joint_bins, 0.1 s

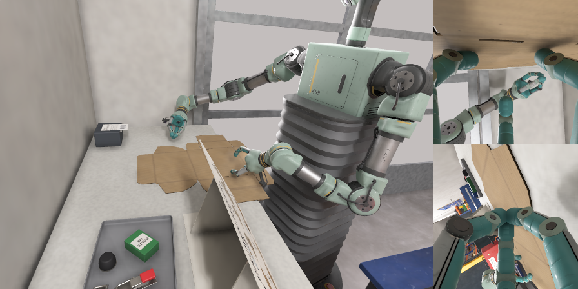R joints 27 53 -22 43 -78 89 -80, 519 -465 50, 53 74 -42, -77 20 -60, 0, tips 0 -6 147, 7 4 147, -6 4 147. L joints 12 10 -46 112 -158 75 65, 343 -140 32, 13 -81 -58, 84 40 -36, 66, tips 0 42 147, 34 -21 146, -36 -21 147. Torso joints 466. Base. Camera 870 562 549, -45 -77 -44, -88 47 8

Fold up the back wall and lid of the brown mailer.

128 128 128 126 128 129 127 0 128 128 128 128 128 128 128 128 128 128 130 125 128 131 121 119 122 128 128 128 128 128 128 128 128 128 128 128 128 128
